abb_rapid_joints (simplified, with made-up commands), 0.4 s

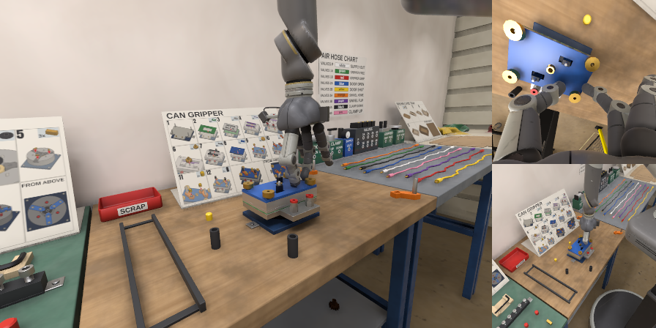R joints -37 46 -14 129 58 13 13, 414 143 97, 1 -1 -100, 65 -76 1, 30, tips 0 -28 176, 30 122 160, 0 25 178, -30 119 162. Torso joints 990. Base. Camera -57 367 241, 96 -19 -22, -21 -98 -6
MoveAbsJ [-36.6,46.2,-14.3,129.3,57.6,12.6,12.9], v10, fine, tool0;
g_MoveTo 29.6;
Set_thumb [0.0,-27.8,175.7];
Set_index [30.3,121.8,159.6];
Set_middle [0.0,25.1,177.9];
Set_ring [-30.3,118.8,162.1];
Set_torso [989.7];
Set_base [0.0,0.0,0.0];

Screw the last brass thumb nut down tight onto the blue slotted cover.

MoveAbsJ [-22.9,43.8,-0.2,136.2,64.1,-1.2,9.2], v150, fine, tool0;
g_MoveTo 29.0;
Set_thumb [0.0,-27.3,175.5];
Set_index [30.3,125.9,155.6];
Set_middle [0.0,25.7,178.4];
Set_ring [-30.3,124.2,156.6];
